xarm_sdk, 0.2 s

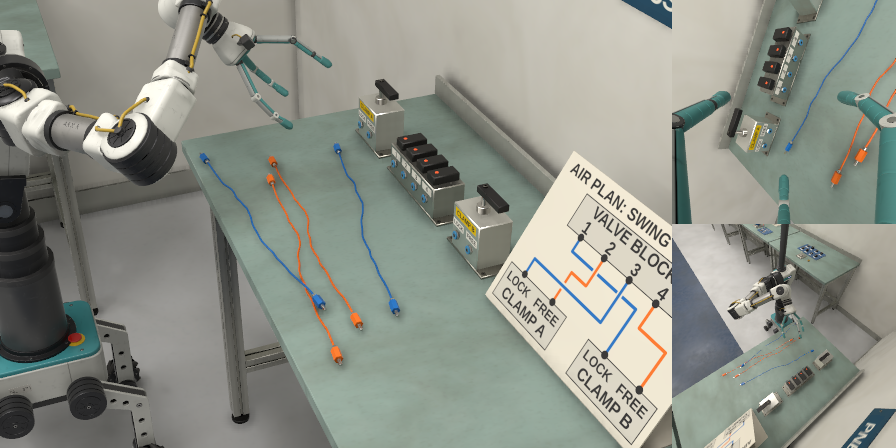R 613 -306 1089, 71 -19 -68, -66 18 -73, 154, tips 0 -83 200, 72 42 200, -72 42 200. Base. Camera 64 -1983 1947, 29 78 -56, 93 -36 -1
arm.set_servo_cartesian([613.3, -306.5, 1089.5, -132.7, -0.2, -105.1])
arm.set_gripper_position(749)
arm.move_thumb(0.0, -83.4, 199.7)
arm.move_index(72.4, 41.6, 199.8)
arm.move_middle(-72.4, 41.6, 199.8)
base.move(0.0, 0.0, 0.0)

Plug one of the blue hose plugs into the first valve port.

arm.set_servo_cartesian([626.9, -304.7, 1071.2, -137.9, 0.3, -92.1])
arm.set_gripper_position(658)
arm.move_thumb(0.0, -72.4, 199.7)
arm.move_index(62.4, 36.6, 199.8)
arm.move_middle(-62.4, 36.6, 199.8)
base.move(0.0, 0.1, 0.0)
